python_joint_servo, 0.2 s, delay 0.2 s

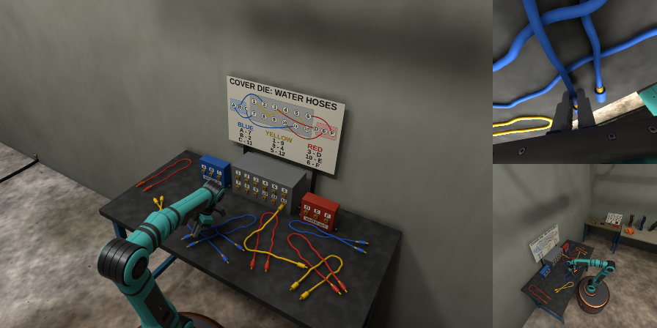R joints 12 -18 126 16 93 -143, 383 -4 30, -28 34 -90, -77 -63 1, 9. Base. Camera -718 -495 1220, 80 19 -57, 22 -97 0
arm.servo_j([0.203, -0.319, 2.206, 0.277, 1.618, -2.499])
arm.gripper.move(0.009)
base.move(0.000, 0.000, 0.000)

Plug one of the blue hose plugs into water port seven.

arm.servo_j([0.192, -0.339, 2.235, 0.345, 1.553, -2.331])
arm.gripper.move(0.000)
